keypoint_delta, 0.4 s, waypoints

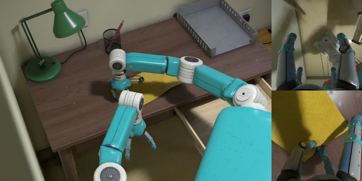R -136 1423 1342, 2 100 1, -80 2 -60, 8, tips 0 -10 123, 96 0 108, 0 11 124, -96 0 109. L -76 1292 991, 0 100 0, 37 0 93, 126, tips 0 73 123, 73 0 123, 0 -73 123, -73 0 123. Camera 2197, -4 72 69, 100 6 0

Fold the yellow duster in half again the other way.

R503502502495500495508500505t500507500i499500500m500490501r500500500 L500500500
